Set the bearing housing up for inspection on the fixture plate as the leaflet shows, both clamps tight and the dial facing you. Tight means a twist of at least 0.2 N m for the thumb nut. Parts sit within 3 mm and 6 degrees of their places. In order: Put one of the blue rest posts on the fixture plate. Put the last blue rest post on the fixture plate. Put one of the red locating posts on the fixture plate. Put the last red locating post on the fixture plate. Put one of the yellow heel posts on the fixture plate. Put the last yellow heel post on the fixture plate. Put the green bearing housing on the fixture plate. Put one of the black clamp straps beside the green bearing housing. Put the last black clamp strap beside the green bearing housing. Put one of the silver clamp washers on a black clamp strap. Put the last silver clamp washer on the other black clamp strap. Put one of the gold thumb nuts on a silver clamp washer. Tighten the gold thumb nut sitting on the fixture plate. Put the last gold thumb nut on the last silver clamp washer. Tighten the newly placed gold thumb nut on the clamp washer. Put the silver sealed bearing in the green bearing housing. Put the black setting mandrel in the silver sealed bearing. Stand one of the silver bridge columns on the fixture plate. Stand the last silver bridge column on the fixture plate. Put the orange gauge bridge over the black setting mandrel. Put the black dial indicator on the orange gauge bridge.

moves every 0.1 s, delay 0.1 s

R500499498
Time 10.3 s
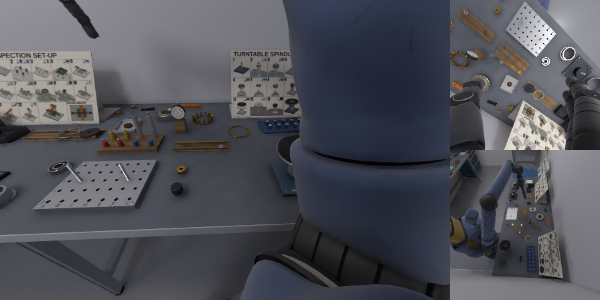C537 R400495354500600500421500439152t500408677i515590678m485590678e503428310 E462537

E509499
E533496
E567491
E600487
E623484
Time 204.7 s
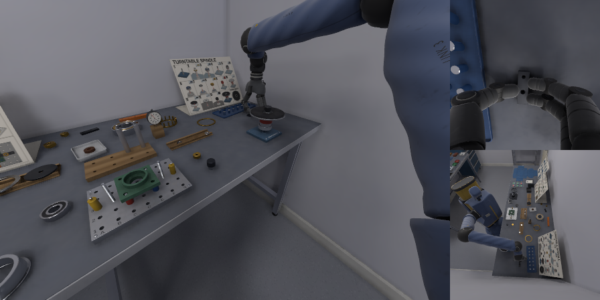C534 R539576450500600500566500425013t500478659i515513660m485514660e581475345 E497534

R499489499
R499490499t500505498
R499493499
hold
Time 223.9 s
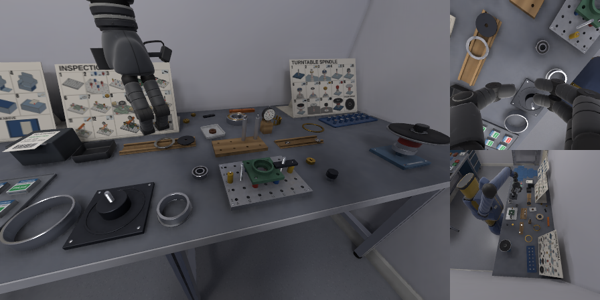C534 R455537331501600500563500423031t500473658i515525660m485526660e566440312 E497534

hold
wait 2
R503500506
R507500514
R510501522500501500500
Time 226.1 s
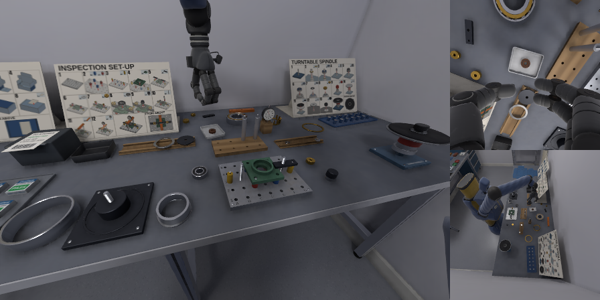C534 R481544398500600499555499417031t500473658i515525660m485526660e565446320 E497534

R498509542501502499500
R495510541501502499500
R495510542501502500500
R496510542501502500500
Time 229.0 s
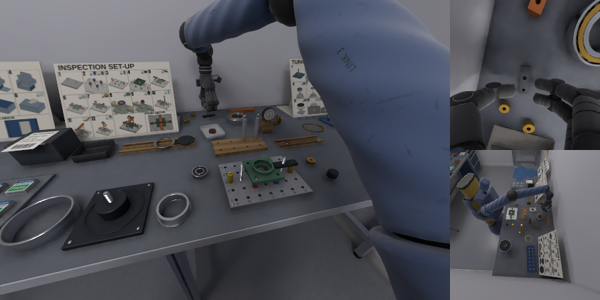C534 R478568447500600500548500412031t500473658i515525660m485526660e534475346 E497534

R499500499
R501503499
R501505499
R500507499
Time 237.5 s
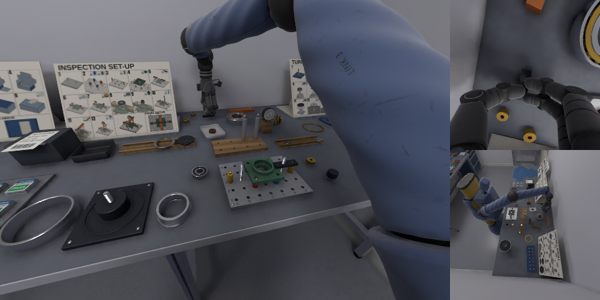C534 R479573447501600500546499411000t500489658i515508660m485508660e535477347 E497534

Rt500501499i500499499m500498499
Rt500497500i500503500m500503500
Rt500490501i500511501m500512501
Rt500486502i500515501m500517501
Ri500513500
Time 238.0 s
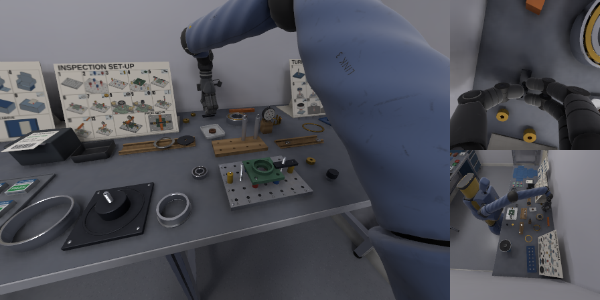C534 R479573447501600500546499411001t500487658i515511660m485510660e535477347 E497534

Rt500494500i500507500m500508500
hold
hold
hold
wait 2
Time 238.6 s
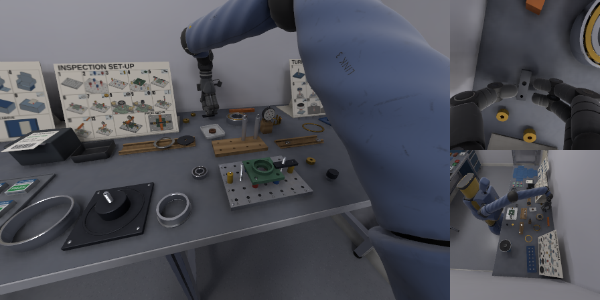C534 R479573447501600500546499411025t500475659i515523660m485523660e535477347 E497534

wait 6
R499501498500504500500
R499503498500508500500
R499505499500509500500
R499504499500508500500
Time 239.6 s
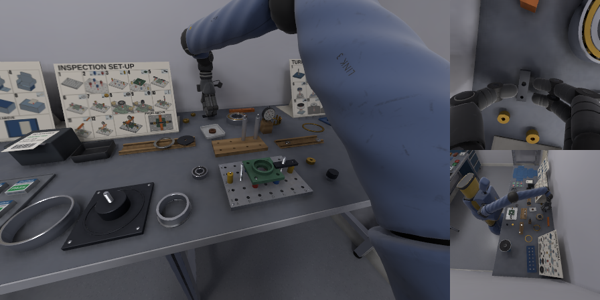C534 R479575447501600500540499408025t500475659i515523660m485524660e536478348 E497534

R499504499501505500500
R499504498
hold
hold
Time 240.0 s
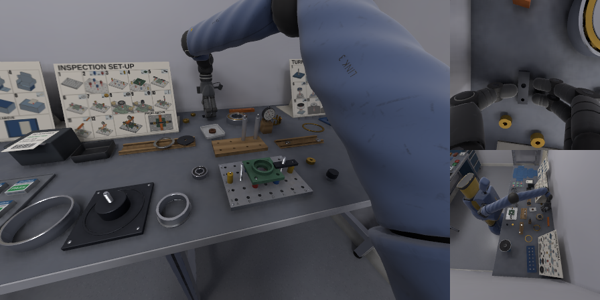C534 R478577447501600500534500406025t500475659i515523660m485524660e538479349 E497534

hold
Rt500506500i500495500m500495500
hold
Rt500506500i500495500m500495500
Rt500498500i500495500m500495500
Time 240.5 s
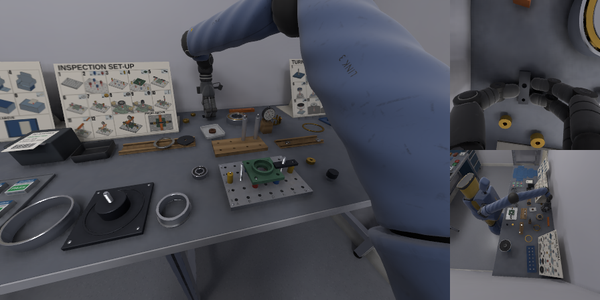C534 R478577447500600500534500406018t500479659i515520660m485520660e538479349 E497534

Rt500497500i500495500m500495500
Rt500499500i500499500m500499500
Rt500503499i500500499m500499499
Rt500504498m500499498
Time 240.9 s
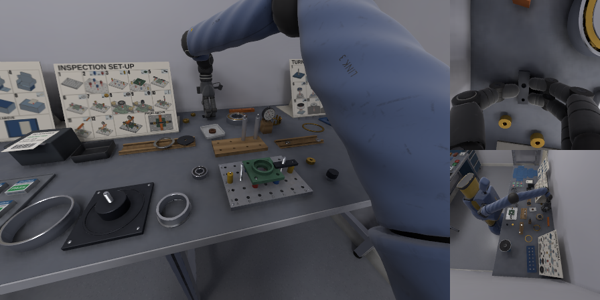C534 R478577447500600500534500406015t500479659i515516660m485516661e538479349 E497534

Rt500504498i500498499m500498498
Rm500498499
Rt500503499
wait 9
R499498499
hold
hold
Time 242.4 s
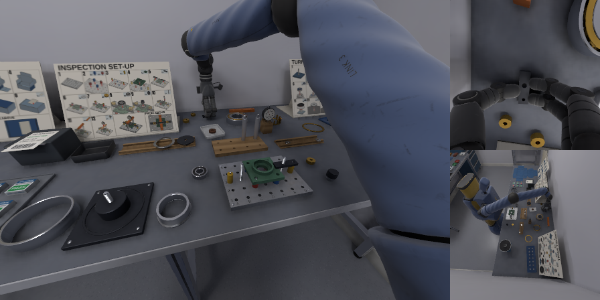C534 R478576447500600500534500406013t500480658i515516660m485516659e538479349 E497534

Rt500504499i500497499m500498500
R500498499
Rt500505498i500495498m500497499
R499498498t500506497m500496498
R499497498i500494497m500495498
Rt500507497
hold
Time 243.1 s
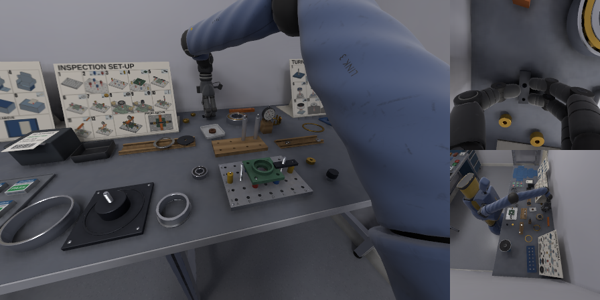C534 R478576447500600500534500406013t500481659i515516660m485516660e538479349 E497534

R500498499
hold
R499497499
hold
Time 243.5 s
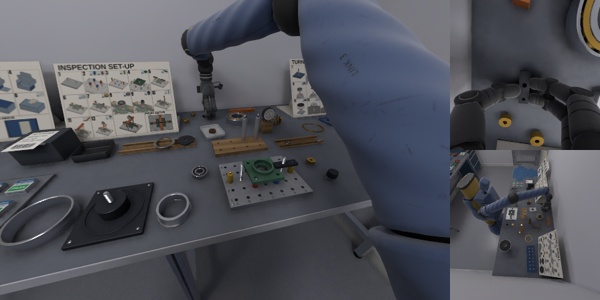C534 R479576447500600500534500406012t500481660i515516660m485516660e538479349 E497534

hold
R500498500
R499496500
R499496499
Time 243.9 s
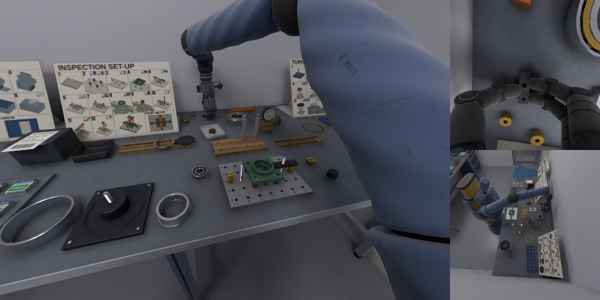C534 R479575447500600500534500406012t500481660i515516660m485516660e538479349 E497534

R499495499
R500495499
R499494499
R499494499
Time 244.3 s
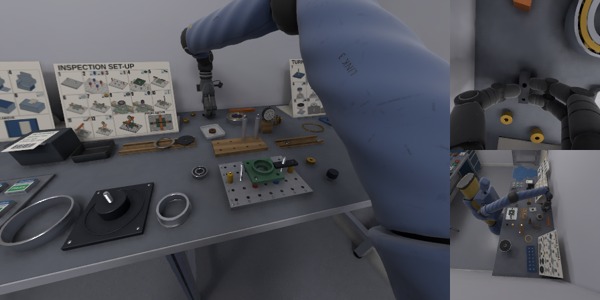C534 R479574447500600500534500406012t500481660i515516660m485516660e537478348 E497534

hold
hold
hold
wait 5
R500492498t500507495i500493496m500496499
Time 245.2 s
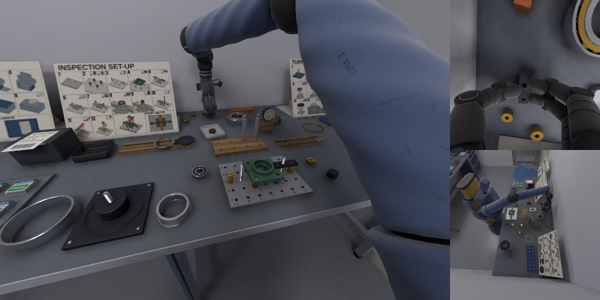C534 R478573447500600500534500406012t500481660i515516660m485516660e536478348 E497534

R500485497
R500478496
R500476493500501500500
R502476486
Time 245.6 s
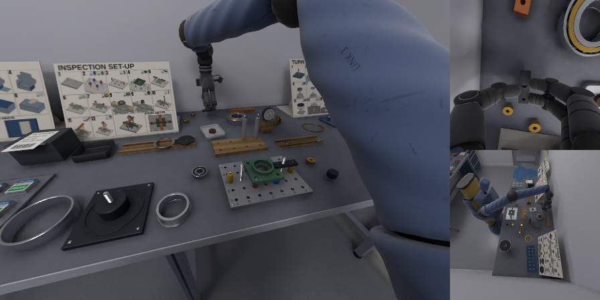C534 R479567446500600500534500406012t500481659i515516660m485516661e536475346 E497534

R504478480
R506483475
R507488472499501500500
R508492470
